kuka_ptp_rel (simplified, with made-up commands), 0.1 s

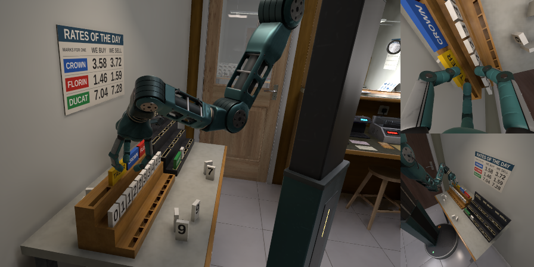R joints -81 23 91 -53 -108 -95, 256 407 186, 19 8 -98, -92 37 -15, 34, tips 0 -25 152, 22 13 153, -22 13 153. Torso joints 844. Base. Camera -324 753 503, 64 -70 -31, -72 -69 7

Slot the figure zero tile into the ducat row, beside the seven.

PTP_REL {A1 -1.97, A2 3.79, A3 -7.73, A4 1.67, A5 0.37, A6 4.94}
GRIP(34.5)
